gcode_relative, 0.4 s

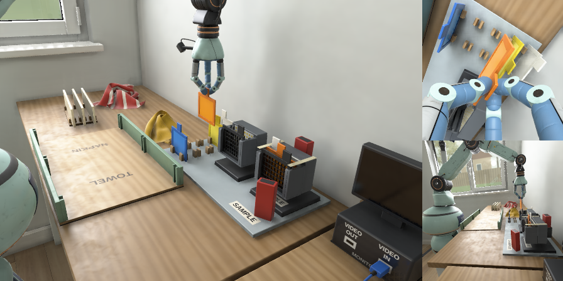R 590 -63 202, 1 0 -100, 98 -20 1, 0, tips 0 -9 146, 5 5 144, -6 5 144. Base. Camera -48 -741 462, 63 65 -41, 72 -69 2

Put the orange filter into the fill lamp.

G91 G1 X-12.7 Y-60.2 Z69.9 A1.7 B-0.6 C0.0 S23.7
M100 (thumb) 0.0 1.2 0.0
M100 (index) 1.0 -1.3 0.1
